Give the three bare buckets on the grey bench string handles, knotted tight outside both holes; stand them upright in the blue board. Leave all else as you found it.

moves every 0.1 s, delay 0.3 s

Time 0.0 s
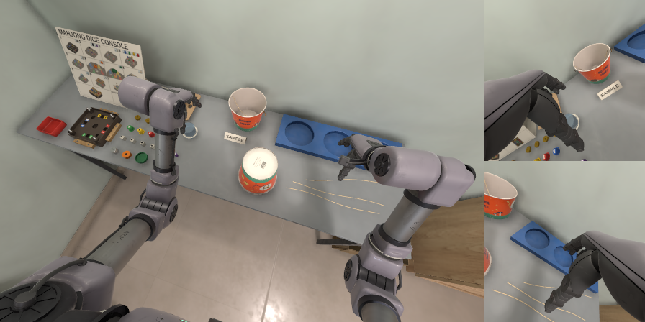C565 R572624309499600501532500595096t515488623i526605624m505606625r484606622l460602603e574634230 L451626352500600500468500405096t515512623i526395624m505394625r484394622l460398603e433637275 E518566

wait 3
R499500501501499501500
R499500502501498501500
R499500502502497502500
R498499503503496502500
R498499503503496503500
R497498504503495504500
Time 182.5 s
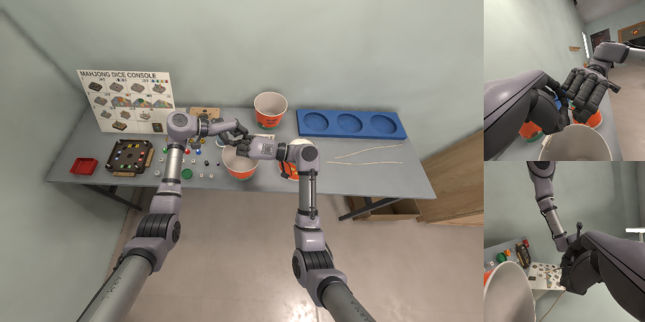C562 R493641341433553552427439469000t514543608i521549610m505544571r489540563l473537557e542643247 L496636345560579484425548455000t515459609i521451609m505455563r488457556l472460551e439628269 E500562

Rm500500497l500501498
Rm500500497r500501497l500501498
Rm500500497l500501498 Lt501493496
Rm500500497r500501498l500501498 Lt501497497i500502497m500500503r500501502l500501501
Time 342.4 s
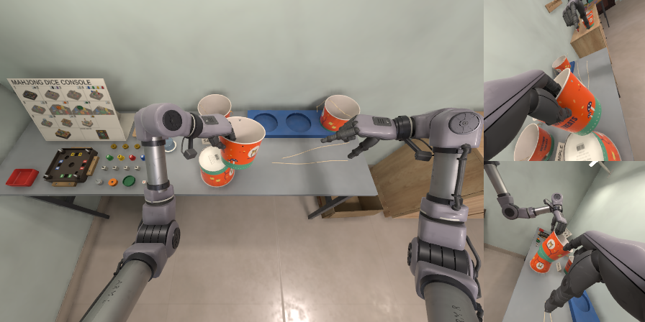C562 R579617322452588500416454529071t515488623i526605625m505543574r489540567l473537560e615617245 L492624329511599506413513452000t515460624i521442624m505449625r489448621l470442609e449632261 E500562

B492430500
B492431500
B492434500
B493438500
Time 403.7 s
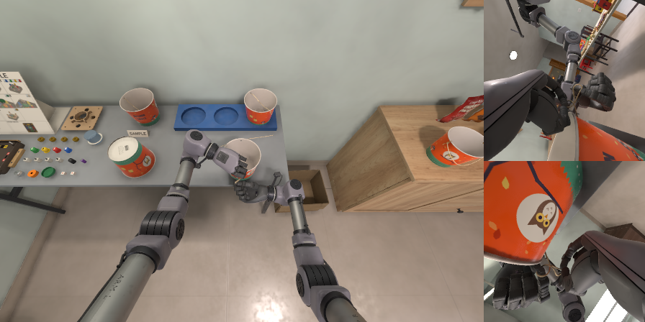C562 R495666316430428503428570503000t514541609i521549610m505545564r488542557l472539552e553649237 L503663327569572506445547569000t515460608i521451609m505456566r488458559l473461554e450627268 E500562

R499500499500490500500
R499500499500490500500
R500499500501492500500
R500499500501495500500
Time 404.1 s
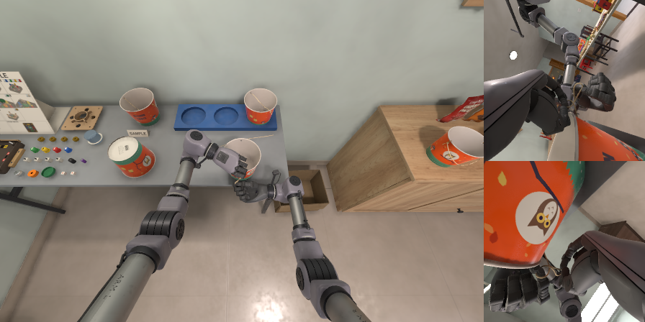C562 R494666316431428496428570495000t514541609i521549610m505545564r488542557l472539552e553646244 L503663327569572506445547569000t515460608i521451609m505456566r488458559l473461554e450627268 E500562

R500500500500497500500
hold
hold
hold
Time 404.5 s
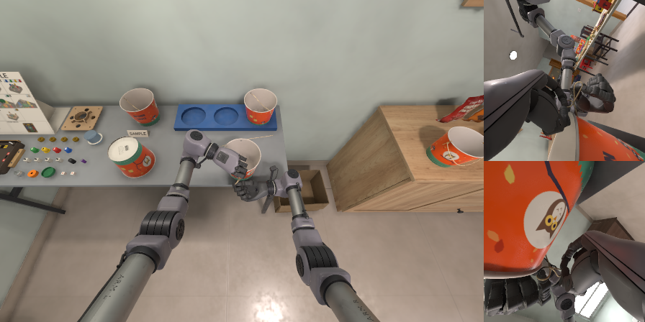C562 R494666315431428489429569489000t514541609i521549610m505545564r488542557l472539552e553643250 L503663327569572506445547569000t515460608i521451609m505456566r488458559l473461554e450627268 E500562

R499500500500502500500
R499499500500505500500
R498498500500509500500
R497498500500512500500
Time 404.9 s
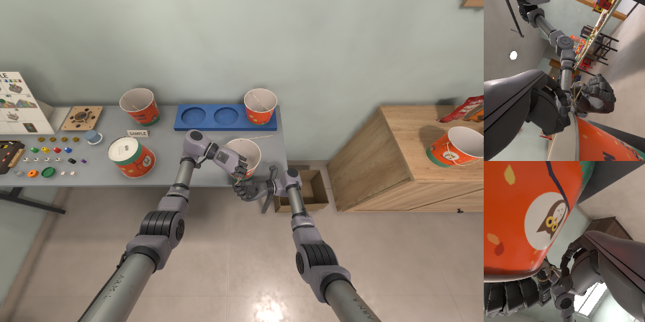C562 R494666315432428488429569488000t514541609i521549610m505545564r488542557l472539552e553642251 L503663327569572506445547569000t515460608i521451609m505456566r488458559l473461554e450627268 E500562

R497499501500515500500
R497499502500516500500
R498499502500515500500
R498499502499514501500
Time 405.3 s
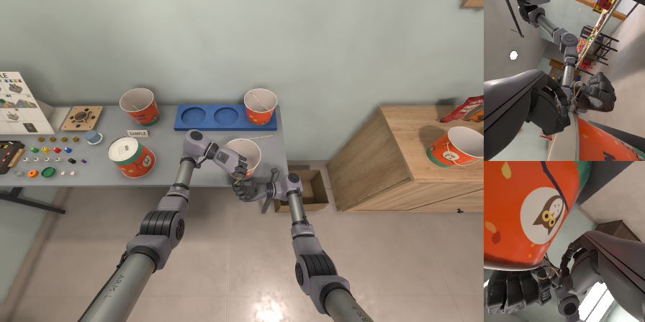C562 R493665316430428498428570498000t514541609i521549610m505545564r488542557l472539552e552648239 L503663327569572506445547569000t515460608i521451609m505456566r488458559l473461554e450627268 E500562

R499500502499511501500
R499500501500507500500
R500500501500503500500
hold
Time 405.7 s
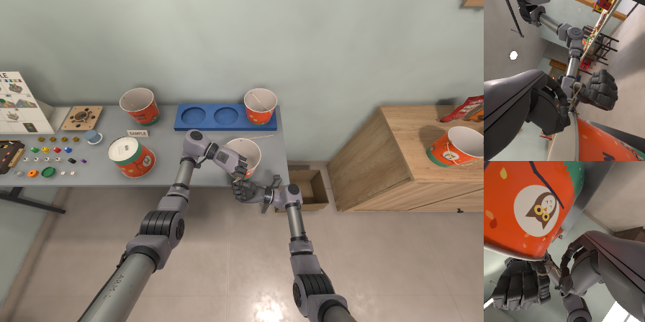C562 R492665317432428513429569513000t514541609i521549610m505545564r488542557l472539552e550651229 L503663327569572506445547569000t515460608i521451609m505456566r488458559l473461554e450627269 E500562

R500500500
hold
hold
hold
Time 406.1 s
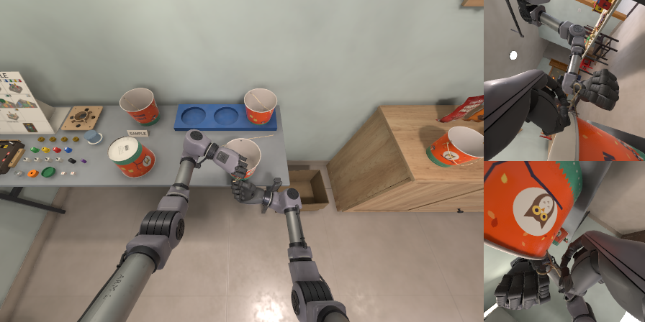C562 R492665318432428516430569516000t514541609i521549610m505545564r488542557l472539552e549651228 L503663327569572506445547569000t515460608i521451609m505456566r488458559l473461554e450627268 E500562

R501500500
R502500501
R504501501
R506501502
R506501503
R506501504
R506501505
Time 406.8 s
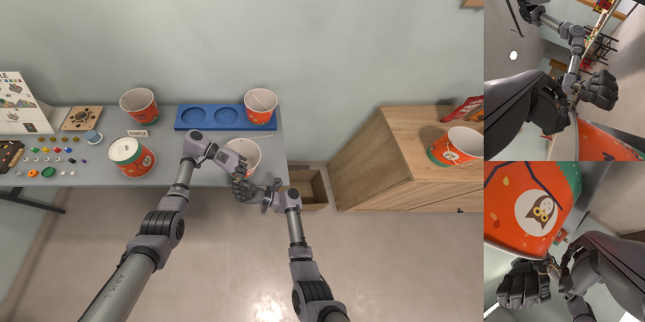C562 R493665318432428516430569516000t514541609i521549610m505545564r488542557l472539552e550651228 L503663327569572506445547569000t515460608i521451609m505456566r488458559l473461554e450627268 E500562

R506500505
R504499503
R502500502
R501500501
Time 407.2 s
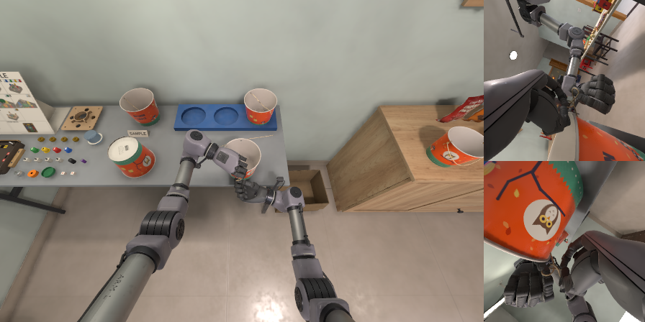C562 R496665320432428516430569516000t514541609i521549610m505545564r488542557l472539552e553651230 L503663327569572506445547569000t515460608i521451609m505456566r488458559l473461554e450627268 E500562

hold
hold
hold
R501500500500498498500
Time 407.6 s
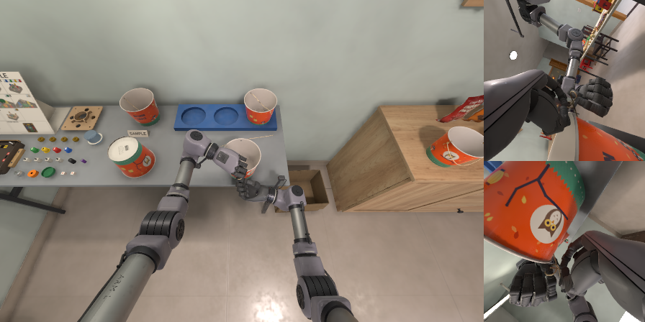C562 R497665321433428516430569516000t514541609i521549610m505545564r488542557l472539552e553651231 L503663327569572506445547569000t515460608i521451609m505456566r488458559l473461554e450627268 E500562

R503500501499496495500
R505499503497492491500 L500499500
R507499503496488488500
R508499504495485486500
